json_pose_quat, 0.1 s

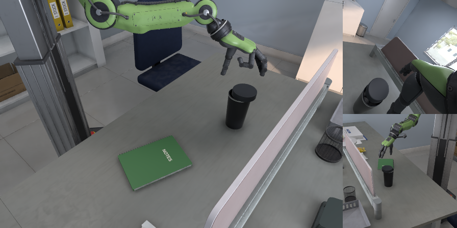R 638 -351 257, 13 -13 -98, 94 -30 16, 96, tips 15 -12 123, 24 105 124, 6 106 125, -10 40 66. Camera 358 -1019 674, 6 75 -65, 100 -8 -1
{"arm": {"position": [0.638, -0.351, 0.257], "rotation": [0.090, 0.806, 0.584, 0.013], "gripper": 0.096, "thumb": [0.015, -0.012, 0.123], "index": [0.024, 0.105, 0.124], "middle": [0.006, 0.106, 0.125], "ring": [-0.010, 0.040, 0.066]}}

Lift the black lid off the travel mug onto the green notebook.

{"arm": {"position": [0.661, -0.334, 0.260], "rotation": [0.058, 0.788, 0.612, -0.035], "middle": [0.005, 0.106, 0.125]}}
